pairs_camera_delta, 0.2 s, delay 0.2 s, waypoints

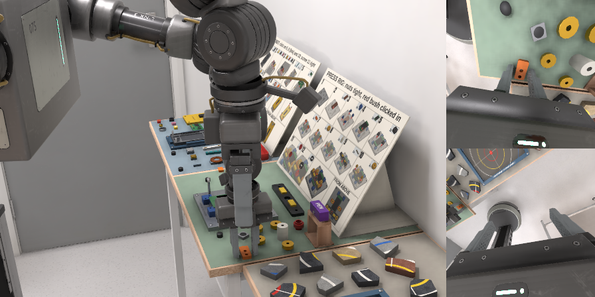R 26 59 777, 5 92 39, -2 39 -92, 110. L 47 214 1256, 5 92 38, 98 -11 14, 30. Base. Camera 699, -5 -92 -39

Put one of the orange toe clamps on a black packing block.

R: position x=-1 y=+0 z=+0 | L: position x=+0 y=+0 z=+0 rotation rx=+0.0 ry=+0.0 rz=-0.1 grip=-30 | base forward=+0 left=+0 turn_left=+0.0
